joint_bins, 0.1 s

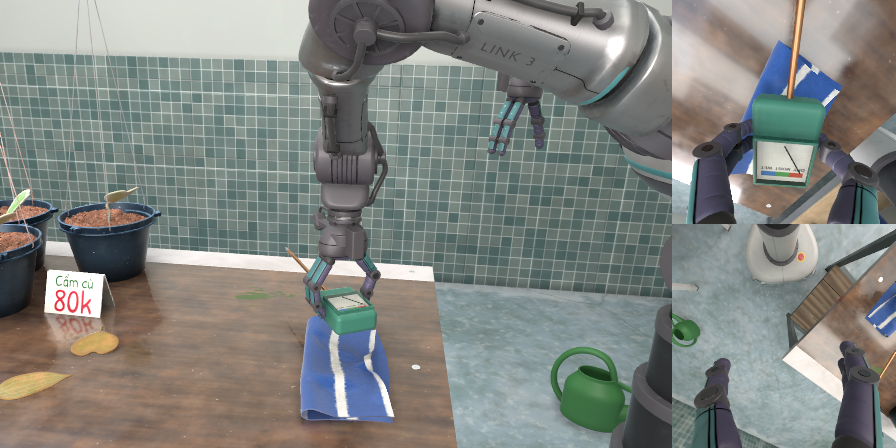R joints 145 2 49 106 -34 -55 -26, 272 -6 230, 0 0 -100, 0 100 0, 83, tips 0 -50 96, 8 49 97, -8 49 97. L joints 126 55 19 113 96 46 -62, 289 282 67, 0 0 -100, -26 -97 0, 44, tips 0 29 96, 8 -26 97, -8 -27 97. Torso joints 241. Camera -162 659 343, 74 -60 -29, -62 -78 3

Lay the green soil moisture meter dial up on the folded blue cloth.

128 128 128 128 128 128 128 255 128 128 128 128 128 128 128 128 128 128 133 124 130 122 126 114 91 128 128 128 128 128 128 128 128 128 128
